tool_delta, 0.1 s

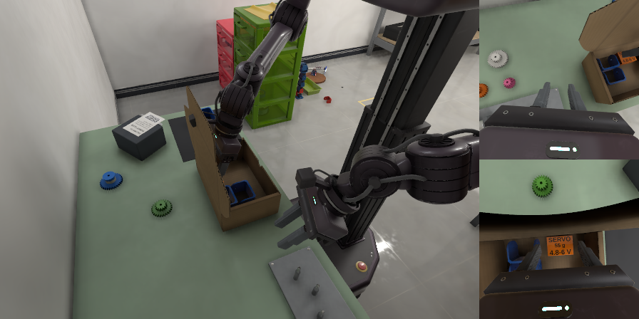R -72 528 521, -32 94 -13, -38 0 93, 73. L 87 463 279, -57 82 -2, -3 0 100, 36. Base. Camera 1396, 0 69 72, 100 0 0

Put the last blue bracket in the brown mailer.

R506517451507500480515 L500500499500500500500 B500500500
